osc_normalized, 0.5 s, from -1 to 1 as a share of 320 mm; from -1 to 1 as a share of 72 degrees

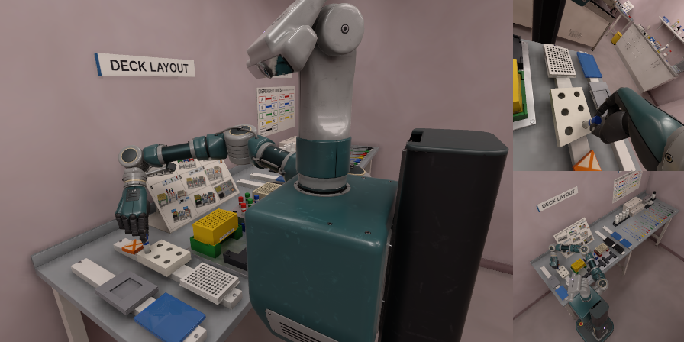R 563 -22 101, -1 0 -100, -69 72 0, 4, tips 15 34 124, 15 61 125, 6 44 71, -10 40 63, -21 39 57. Base. Camera -66 356 489, 52 -80 -30, -84 -54 -4

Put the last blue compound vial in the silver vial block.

[0.000, 0.000, 0.081, 0.000, 0.000, 0.000, 1.00, 0.000, 0.000, 0.000, 0.000, -0.004, 0.000, 0.000, 0.001, -0.013, 0.000, 0.001, -0.014, -0.001, 0.001, -0.008, 0.000, 0.000, 0.000]
